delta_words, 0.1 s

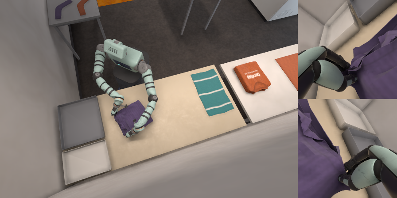R -288 1351 334, -4 100 -5, -63 -7 -78, 1, tips 13 34 103, 17 49 106, 2 48 105. L -145 1352 135, -6 100 -4, 82 7 56, 2, tips 15 -34 103, 17 -50 105, 5 -48 105. Base. Camera 1430, 2 94 34, 100 -3 0

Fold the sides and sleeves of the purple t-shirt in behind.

R up 6 away 1 tipnear 1 tipleft 1 close 1t504530483i499477488m501489494 L right 1 up 5 tipleft 1 close 2t502472484i499524489m500511494
